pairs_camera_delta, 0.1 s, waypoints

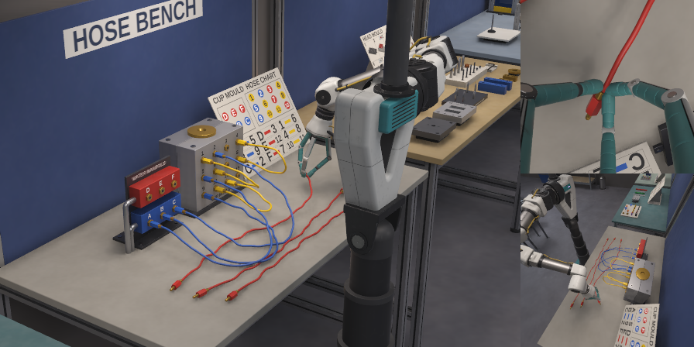R 143 2 2716, -27 88 38, -96 -20 -21, 0, tips 0 -12 198, 2 2 198, -4 4 196. Base. Camera 1159, 0 -92 -40

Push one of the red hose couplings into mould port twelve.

position x=-1 y=+5 z=-33 rotation rx=-3.3 ry=-16.9 rz=+1.7 grip=+47 thumb thumb_x=+0 thumb_y=+30 thumb_z=-13 index index_x=-37 index_y=-22 index_z=-25 middle middle_x=+32 middle_y=-20 middle_z=-19 | base forward=+0 left=+0 turn_left=+0.0
